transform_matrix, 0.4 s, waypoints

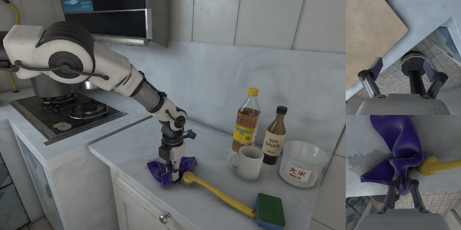R 266 -832 24, 0 -1 -100, -75 -67 0, 15. L 679 248 189, 0 0 -100, 0 -100 0, 96. Camera -261 -792 497, 90 -7 -42, -7 -100 1
right matrix: 0.666 -0.746 0.003 0.266 -0.746 -0.666 -0.008 -0.832 0.008 0.003 -1.000 0.024; gripper: 0.015
left matrix: 1.000 0.000 -0.001 0.679 0.000 -1.000 0.001 0.248 -0.001 -0.001 -1.000 0.189; gripper: 0.096

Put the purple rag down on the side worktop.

right matrix: 0.671 -0.742 -0.007 0.273 -0.742 -0.671 -0.001 -0.820 -0.004 0.006 -1.000 0.021; gripper: 0.008
left matrix: 1.000 0.000 0.000 0.679 0.000 -1.000 0.001 0.248 0.000 -0.001 -1.000 0.188
